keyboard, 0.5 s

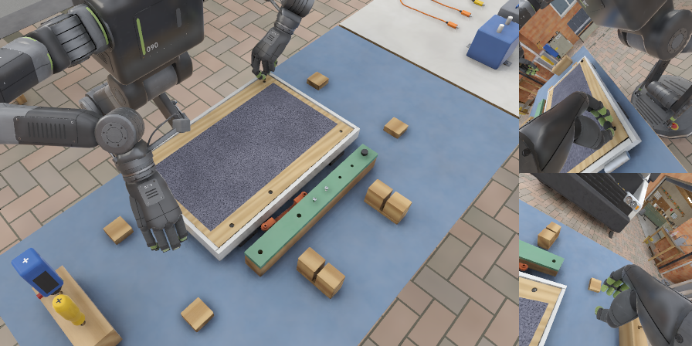R -168 723 407, 1 100 0, 51 0 -86, 30, tips 15 25 124, 21 69 125, 4 70 125, -13 70 121, -28 72 109. L 14 818 987, 0 100 0, 76 0 65, 9, tips 15 -34 124, 23 -58 125, 6 -59 125, -10 -43 56, -22 -41 51. Base. Camera 904, 0 80 60, 100 0 0

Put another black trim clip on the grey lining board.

L> d1 f4 s1 x9
